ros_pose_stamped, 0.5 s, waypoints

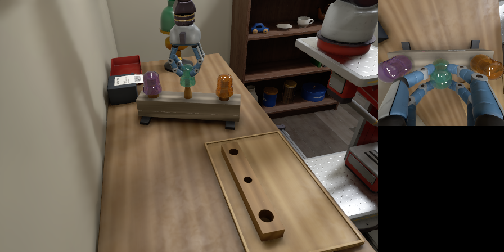R 742 -37 185, 0 0 -100, -93 36 0, 22, tips 19 -19 145, 18 19 145, -18 19 145, -18 -18 145. Base. Camera 896 782 566, -15 -79 -59, -98 21 -5
pose: {position: {x: 0.7418, y: -0.0367, z: 0.1849}, orientation: {x: 0.567, y: -0.824, z: 0.000, w: 0.000}}
gripper: {position: 0.0217}
thumb: {thumb_x: 0.0191, thumb_y: -0.0186, thumb_z: 0.1448}
index: {index_x: 0.0184, index_y: 0.0191, index_z: 0.1451}
middle: {middle_x: -0.0184, middle_y: 0.0185, middle_z: 0.1448}
ring: {ring_x: -0.0184, ring_y: -0.0182, ring_z: 0.1450}
base: {forward: 0.0000, left: 0.0000, turn_left: 0.000}

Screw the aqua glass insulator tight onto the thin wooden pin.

pose: {position: {x: 0.7440, y: -0.0368, z: 0.1729}, orientation: {x: 0.566, y: -0.824, z: 0.000, w: 0.000}}
gripper: {position: 0.0074}
thumb: {thumb_x: 0.0181, thumb_y: -0.0093, thumb_z: 0.1413}
index: {index_x: 0.0194, index_y: 0.0021, index_z: 0.1382}
middle: {middle_x: -0.0174, middle_y: 0.0036, middle_z: 0.1389}
ring: {ring_x: -0.0174, ring_y: -0.0016, ring_z: 0.1381}
base: {forward: 0.0000, left: -0.0001, turn_left: 0.000}
